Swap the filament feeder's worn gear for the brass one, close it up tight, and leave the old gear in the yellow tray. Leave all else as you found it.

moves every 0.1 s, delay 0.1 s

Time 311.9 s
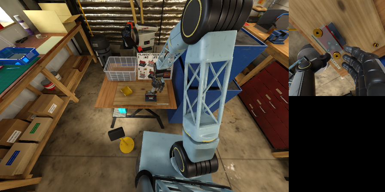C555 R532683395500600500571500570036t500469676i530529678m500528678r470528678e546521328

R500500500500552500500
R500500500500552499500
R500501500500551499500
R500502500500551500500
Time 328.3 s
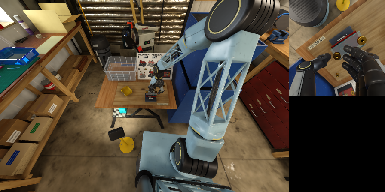C555 R532683395500600500428500569036t500470676i530528678m500529678r470528678e567523332

R500500500500552500500
R500500500500551500500
R500499499500551500500
R500499500500552500500
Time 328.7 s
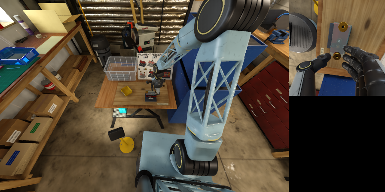C555 R532683395500600500497500600036t500470676i530528678m500529678r470528678e557521330

R500500500500552500500
R500500500500552499500
R500500500499551499500
R499500500500551500500
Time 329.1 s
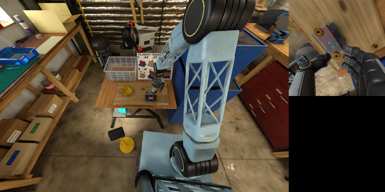C555 R532683395500600500569500573036t500470676i530528678m500529678r470528678e547521328

R500501500500552500500
R500500499500552500500
R500501499500551499500e480502497
R501502499500551499500
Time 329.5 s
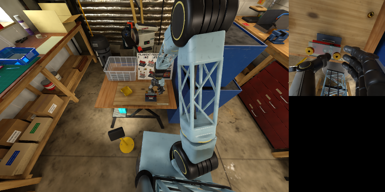C555 R531683395499600500599501513036t500470676i530528678m500529678r470528678e538521326

R501502500500552499500
R500501500500542500500t500504500i500497500m500496500r500497500
R499500500500521500500t500506500i500495500m500495500r500495500
R501500500m500495500r500495500
